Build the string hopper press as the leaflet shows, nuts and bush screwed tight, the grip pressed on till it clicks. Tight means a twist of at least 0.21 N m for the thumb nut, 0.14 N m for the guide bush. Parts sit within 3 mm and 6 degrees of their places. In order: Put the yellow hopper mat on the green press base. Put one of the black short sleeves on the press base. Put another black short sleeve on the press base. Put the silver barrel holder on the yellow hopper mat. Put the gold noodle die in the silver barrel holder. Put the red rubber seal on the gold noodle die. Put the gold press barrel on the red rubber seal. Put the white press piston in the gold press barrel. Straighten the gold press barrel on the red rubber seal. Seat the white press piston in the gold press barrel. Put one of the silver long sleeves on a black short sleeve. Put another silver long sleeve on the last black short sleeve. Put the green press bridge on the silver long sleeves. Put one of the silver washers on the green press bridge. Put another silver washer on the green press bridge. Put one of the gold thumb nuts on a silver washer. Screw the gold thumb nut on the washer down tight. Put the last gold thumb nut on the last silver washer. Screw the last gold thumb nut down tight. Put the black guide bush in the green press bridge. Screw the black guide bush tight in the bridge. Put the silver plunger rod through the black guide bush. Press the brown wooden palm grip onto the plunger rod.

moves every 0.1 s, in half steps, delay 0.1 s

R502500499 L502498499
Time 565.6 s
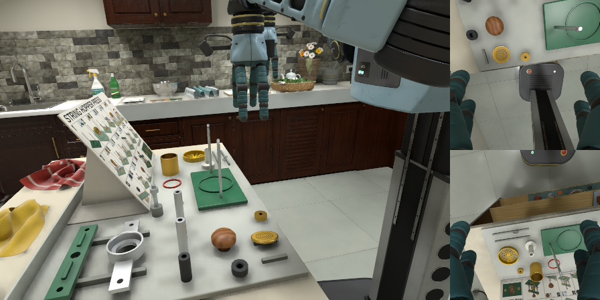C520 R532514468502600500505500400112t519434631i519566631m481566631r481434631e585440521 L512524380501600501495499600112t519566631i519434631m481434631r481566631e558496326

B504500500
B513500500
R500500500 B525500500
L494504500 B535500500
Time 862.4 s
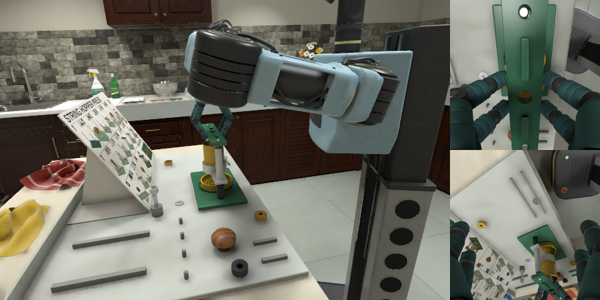C520 R493531493493597478595500468112t518434631i519566631m481566631r481434631e554511548 L490547421501600500598499521030t519523631i519477630m481477630r481523631e502504346

L501504498
hold
L501504498
L502504499
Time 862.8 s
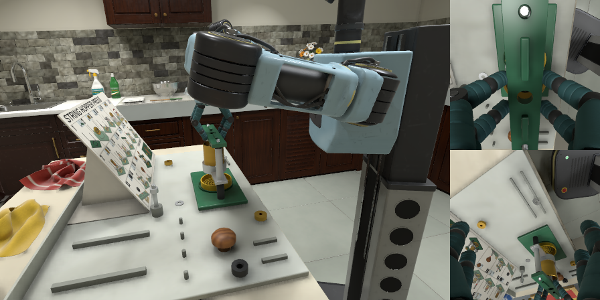C520 R493531493493597478595500468112t518434631i519566631m481566631r481434631e554511548 L490548421501600500598499521030t519523631i519477630m481477631r481523631e502504346

L502504499
L502504499
L501504498
L503504497
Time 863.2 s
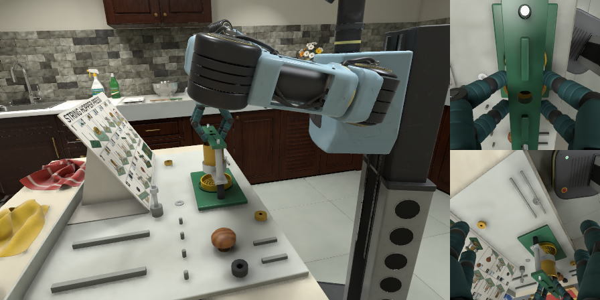C520 R493531493493597478595500468112t518434631i519566631m481566631r481434631e554511548 L490549421501600500598499521030t519523631i519477630m481477631r481523631e502504346

L504504499
L504504499
hold
hold
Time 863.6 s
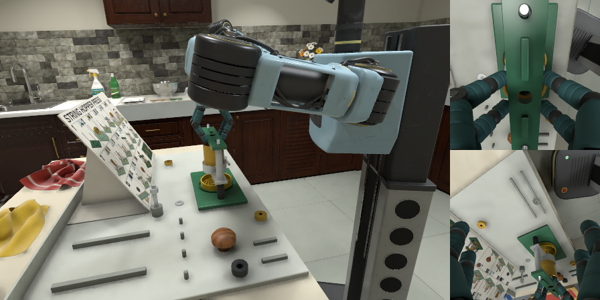C520 R493531493493597478595500468112t518434631i519566631m481566631r481434631e554511548 L490550421501600500598499521030t519523631i519477630m481477631r481523631e502505346

L502498499
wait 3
L501500498t500488497i500519494m500518494r500481494
L502502499t500496499i500506498m500506498r500494498
Lt500501500i500499500m500499500r500501500
Lt500503500i500497500m500497500r500503500
Lt500505500i500496500m500496500r500505500
Lt500510500i500491500m500491500r500510500
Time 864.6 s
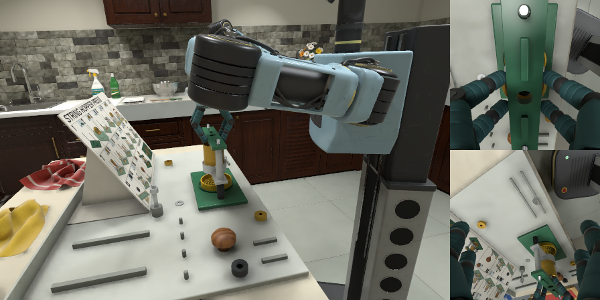C520 R493531493493597478595500468112t518434631i519566631m481566631r481434631e554511548 L490550421501600500598499521035t519525631i519474631m481474631r481525631e502505346

Lt500508500r500508500
Lt499505500i500496500m500495500r500505500
Lr500501500
hold
hold
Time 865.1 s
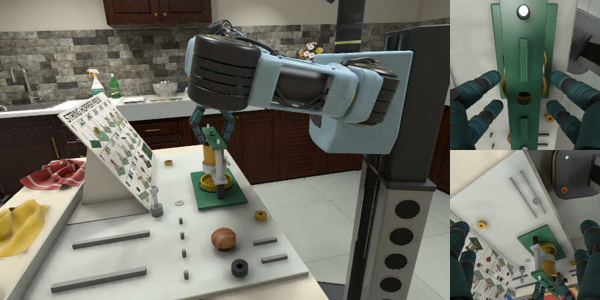C520 R493531493493597478595500468112t518434631i519566631m481566631r481434631e554511548 L490550421501600500598499521050t518533631i519467631m481467631r481533631e502505346

L501498498
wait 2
L503480497
L501460498
L501436498
L499424498498498501500
